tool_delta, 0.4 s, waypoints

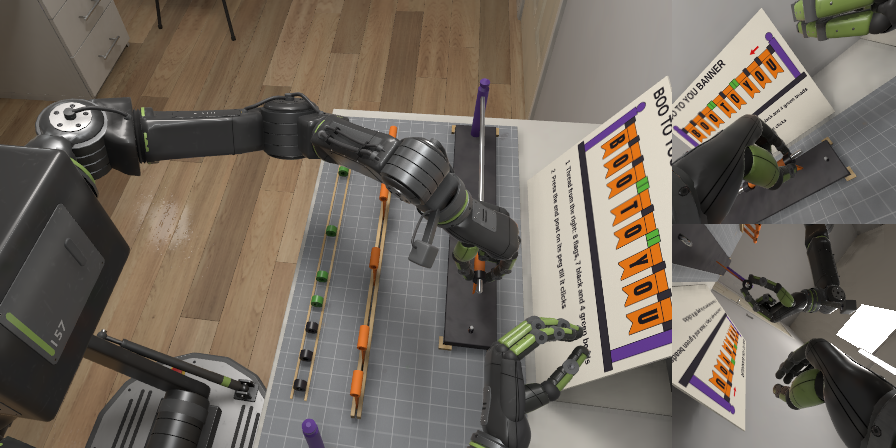R 220 606 256, 91 -12 40, -42 -27 87, 6, tips 15 36 124, 21 58 125, 4 58 125, -13 58 122, -28 60 109. L 158 708 414, 0 100 0, -99 0 16, 7, tips 16 -31 124, 16 -59 126, 7 -46 63, -10 -43 56, -22 -42 51. Base. Camera 844, -6 81 59, 100 7 0

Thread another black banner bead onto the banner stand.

R500500500500500500501i500499500m500500500r500500500l500500500 L500500500500500500505t499505500i499495500m500501501r500500500l500500500
